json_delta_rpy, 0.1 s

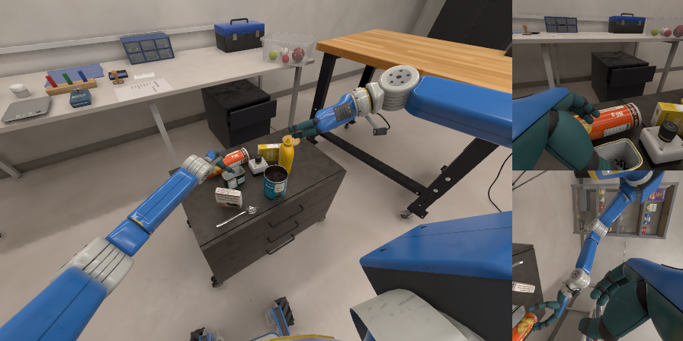R 519 -275 403, 66 38 -65, -39 91 14, 32, tips 15 24 124, 21 70 125, 4 70 125. L 723 -82 145, 18 -64 -74, -96 -27 0, 81, tips 15 1 124, 21 -95 125, 4 -95 126. Base. Head -17 46. Camera 130 -26 705, 67 -21 -72, -30 -95 0

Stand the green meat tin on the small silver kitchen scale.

{"left": {"position": {"x": 0.3, "y": -0.7, "z": -2.4}}}
